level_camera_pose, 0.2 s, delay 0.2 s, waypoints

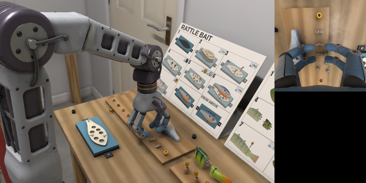R 40 554 691, 6 99 -12, -86 0 -50, 24, tips 18 -21 130, 18 19 130, -18 19 130, -18 -19 130. Camera 589, 0 50 86, 100 0 0
R510639423506599488414500450024t500500500i500500500m500500500r500500500

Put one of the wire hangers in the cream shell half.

R510639423507599489414500450024t500501501i500501501m500502501r500498500
